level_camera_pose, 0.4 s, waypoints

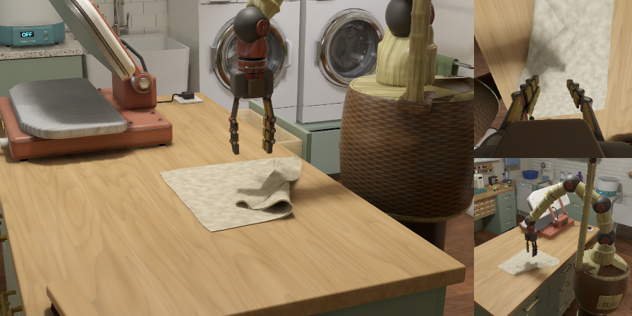R 36 496 1596, 1 100 1, -97 1 -26, 63. Camera 1505, 0 32 95, 100 0 0
R509624649501600501403501474063

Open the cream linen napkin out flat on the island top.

R499625632501600499400501509063
